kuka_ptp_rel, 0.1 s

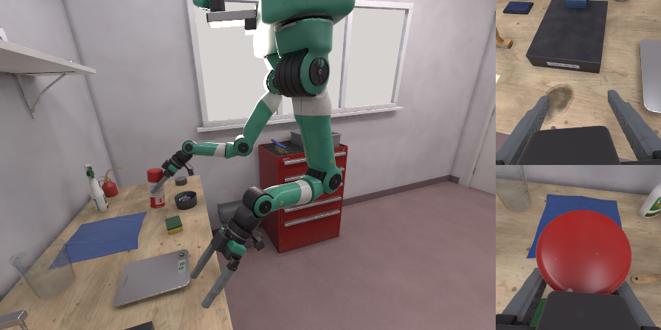R joints -3 26 75 14 -54 -18, 571 -126 131, 71 22 -66, 30 -95 0, 65. L joints 30 -25 122 0 -52 0, 270 356 79, 61 36 -71, 50 -87 0, 80. Torso joints 507. Base. Camera 135 727 511, 1 -94 -33, -100 1 -6

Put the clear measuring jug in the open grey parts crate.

R: PTP_REL {A1 -0.03, A2 0.07, A3 -0.09, A4 -0.01, A5 0.05, A6 0.03}
R: GRIP(51.0)
L: PTP_REL {A1 0.02, A2 0.08, A3 -0.02, A4 0.02, A5 -0.03, A6 -0.03}
SET_base({forward 10.1, left -2.0, turn_left -3.47})
